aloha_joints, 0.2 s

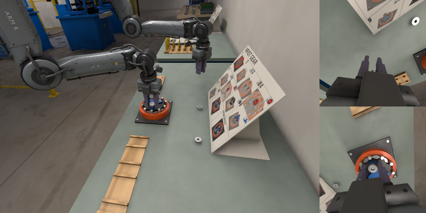R joints -6 3 -48 94 48 -86 98, 289 -30 76, 0 0 -100, -99 14 0, 32. L joints 15 1 4 77 -33 -91 -16, 507 237 120, 0 0 -100, -70 -71 0, 24. Torso joints 680. Base. Camera 467 -615 506, -19 78 -59, 98 18 -7
[0.255, 0.011, 0.072, 1.335, -0.568, -1.593, -0.287, 0.25, -0.109, 0.053, -0.840, 1.641, 0.834, -1.504, 1.719, 0.34, 0.680, 0.000, 0.000, 0.000]

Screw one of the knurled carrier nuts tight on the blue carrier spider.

[0.254, 0.011, 0.072, 1.336, -0.568, -1.593, -0.287, 0.25, -0.126, 0.086, -0.810, 1.675, 0.596, -1.508, 1.431, 0.34, 0.680, 0.000, 0.000, 0.000]
